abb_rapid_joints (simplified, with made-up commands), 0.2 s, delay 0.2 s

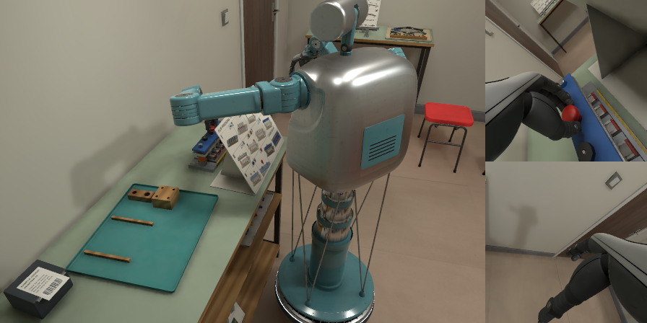R joints 48 18 -23 116 20 -113 30, 515 -181 242, 0 0 -100, 100 0 0, 96, tips 15 -12 123, 21 106 124, 4 106 125. L joints 89 73 -100 105 99 -40 -24, 468 316 137, 0 0 -100, -67 74 0, 27, tips 16 -26 125, 24 -68 125, 6 -68 125. Torso joints 345. Base. Camera -795 865 898, 72 -40 -57, -50 -86 -3
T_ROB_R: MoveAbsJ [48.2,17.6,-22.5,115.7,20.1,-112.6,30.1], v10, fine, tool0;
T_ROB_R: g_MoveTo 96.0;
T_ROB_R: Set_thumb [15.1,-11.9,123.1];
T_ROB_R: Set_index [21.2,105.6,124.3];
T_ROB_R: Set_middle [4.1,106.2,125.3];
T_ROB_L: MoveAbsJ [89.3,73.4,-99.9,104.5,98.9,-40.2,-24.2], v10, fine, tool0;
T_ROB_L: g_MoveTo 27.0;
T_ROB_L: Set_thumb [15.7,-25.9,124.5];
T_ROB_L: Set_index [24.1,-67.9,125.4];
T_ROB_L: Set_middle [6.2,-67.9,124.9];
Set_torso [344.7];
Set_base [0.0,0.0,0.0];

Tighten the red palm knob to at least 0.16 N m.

T_ROB_L: MoveAbsJ [84.6,62.6,-91.8,84.1,122.8,-65.9,-77.4], v500, fine, tool0;
T_ROB_L: g_MoveTo 9.1;
T_ROB_L: Set_thumb [17.0,-48.3,117.2];
T_ROB_L: Set_index [22.6,-56.7,122.3];
T_ROB_L: Set_middle [6.3,-58.4,121.4];
